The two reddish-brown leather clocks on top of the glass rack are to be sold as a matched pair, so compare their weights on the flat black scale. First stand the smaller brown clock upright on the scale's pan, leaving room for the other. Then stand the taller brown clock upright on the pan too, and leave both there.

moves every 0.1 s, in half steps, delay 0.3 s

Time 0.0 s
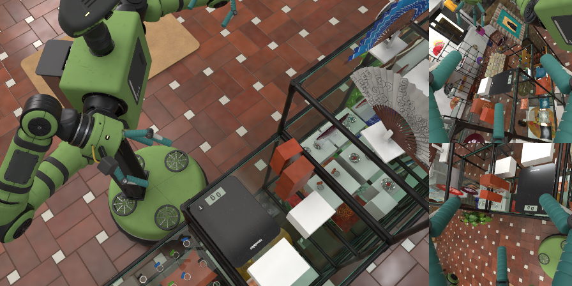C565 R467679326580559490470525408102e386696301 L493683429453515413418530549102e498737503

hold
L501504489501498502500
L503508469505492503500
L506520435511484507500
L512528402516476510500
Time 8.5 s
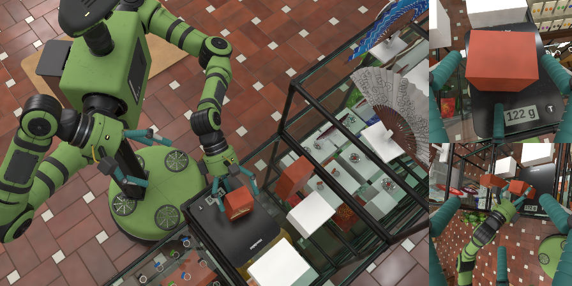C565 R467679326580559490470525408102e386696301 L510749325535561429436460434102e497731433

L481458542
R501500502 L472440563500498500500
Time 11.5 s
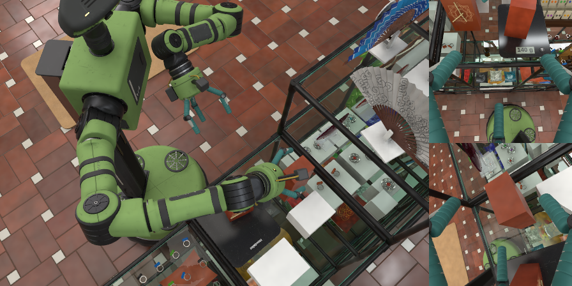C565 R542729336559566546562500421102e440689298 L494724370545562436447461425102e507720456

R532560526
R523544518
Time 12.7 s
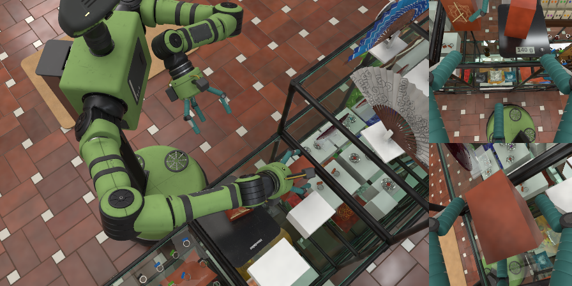C565 R550743343559567546562500421077e449691301 L494724370545562436447461425102e507720456

R500500500500500500460
R500502500500500500490
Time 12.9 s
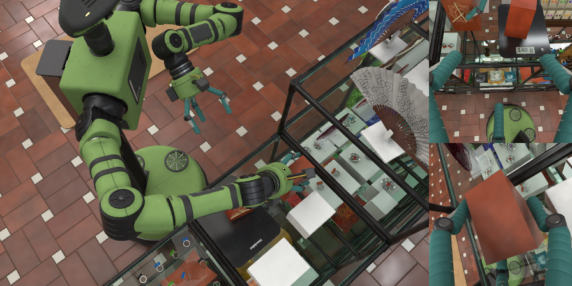C565 R550743343559567546562500421074e449691301 L494724370545562436447461425102e507720456

R500500500500500500490
R500488500500500500490
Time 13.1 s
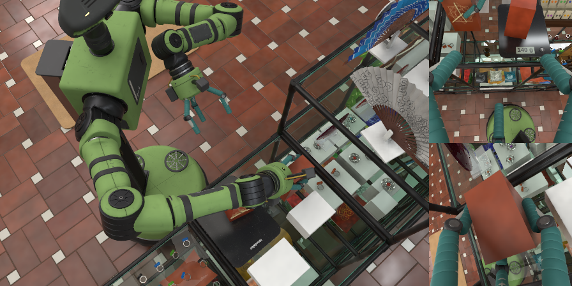C565 R550743343559567546562500421063e449691301 L494724370545562436447461425102e507720456

R500472500
R500444500
R500424500
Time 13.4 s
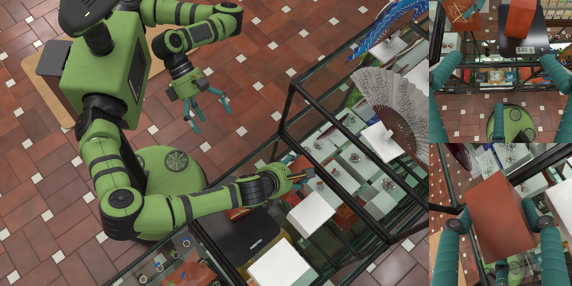C565 R550743342559567546562500421063e449691301 L494724370545562436447461425102e507720456

R498424501
R500442503
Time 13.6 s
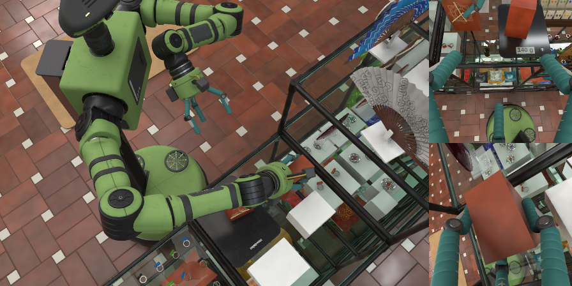C565 R550741342559567546562500421063e449690301 L494724370545562436447461425102e507720456

R501468502
hold
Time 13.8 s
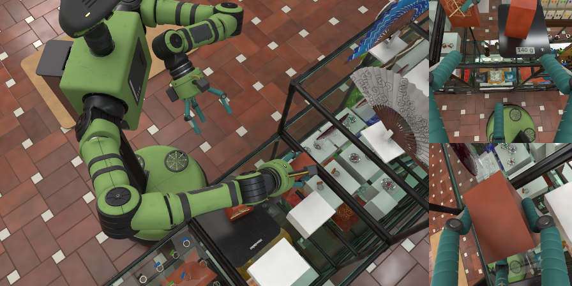C565 R550734342559567546562500421063e448687302 L494724370545562436447461425102e507720456

hold
hold
